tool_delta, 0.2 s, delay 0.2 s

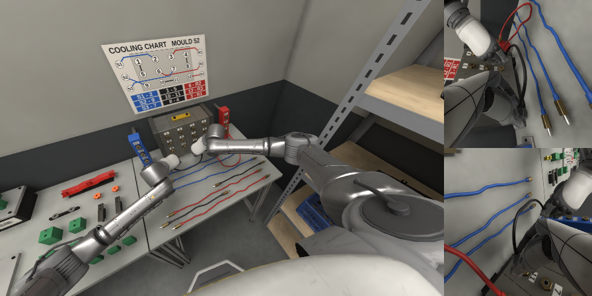R -125 635 585, -9 72 69, -82 34 -46, 0, tips 18 40 122, 19 62 124, 7 49 69, -11 47 61. L -280 646 476, -49 77 42, -65 0 -76, 0, tips 18 -40 123, 19 -62 124, 7 -48 69, -11 -46 61. Base. Camera 712, 0 73 69, 100 0 0

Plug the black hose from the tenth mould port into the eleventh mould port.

R499501499497497503500t500505498i500495498m500500500r500500500 L498502503501500502500t500494498i501506497m500500500r500500500 B500500500
